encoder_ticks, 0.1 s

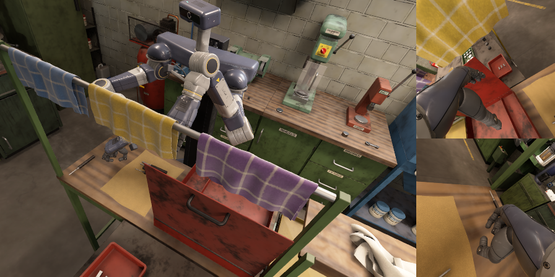R joints 24 75 -92 92 41 -104 113, 520 -136 45, 0 0 -100, 66 -75 0, 10, tips 18 29 106, 18 65 108, 7 43 74, -10 40 66, -21 39 59. L joints 24 98 -34 74 50 -116 28, 562 189 399, 0 0 -100, -100 0 0, 96, tips 15 12 123, 21 -106 124, 4 -106 125, -13 -107 122, -28 -104 102. Torso joints 553. Base. Camera 1013 450 873, -71 -24 -66, -44 89 15
2322,2902,1002,3091,2517,860,3330,10,18,29,106,18,65,108,7,43,74,-10,40,66,-21,39,59,2323,3164,1657,2886,2619,732,2368,96,15,12,123,21,-106,124,4,-106,125,-13,-107,122,-28,-104,102,553,0,0,2048

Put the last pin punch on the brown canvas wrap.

2337,2898,1019,3045,2523,839,3356,10,18,29,107,18,65,108,7,44,73,-10,41,65,-21,39,59,2323,3161,1657,2889,2619,733,2369,96,15,12,123,21,-106,124,4,-106,125,-13,-107,122,-28,-104,102,554,0,0,2048
